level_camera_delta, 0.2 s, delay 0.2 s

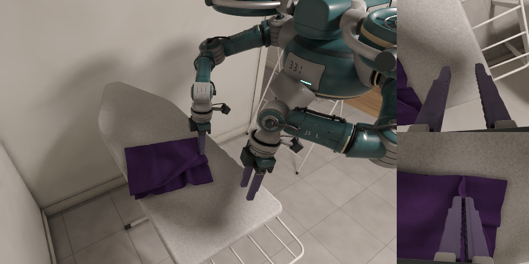R 12 625 701, 0 100 0, 24 0 -97, 4. L 128 550 464, -13 99 -3, 22 0 -98, 34. Camera 1585, 0 61 79, 100 0 0

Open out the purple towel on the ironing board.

R460452555498496507496 L486516524499500505500
